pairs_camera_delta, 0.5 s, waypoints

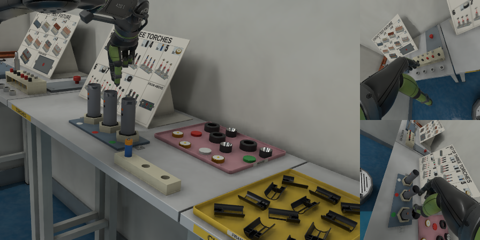R -173 -112 1117, -7 94 32, -31 -33 89, 16, tips 15 26 124, 15 69 126, 7 44 74, -10 40 66, -21 39 59. L -690 -258 1429, -6 95 30, -47 24 -85, 96, tips 15 12 123, 21 -106 124, 4 -106 125, -13 -107 122, -28 -104 102. Base. Camera 422, 7 -95 -31

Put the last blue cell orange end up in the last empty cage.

R: position x=+51 y=+101 z=-132 rotation rx=-0.6 ry=-3.5 rz=-1.5 grip=-1 thumb thumb_x=+0 thumb_y=+0 thumb_z=+0 index index_x=+0 index_y=+0 index_z=-1 middle middle_x=+0 middle_y=+0 middle_z=+0 ring ring_x=+0 ring_y=+0 ring_z=+0 little little_x=+0 little_y=+0 little_z=+0 | L: position x=+0 y=+0 z=-1
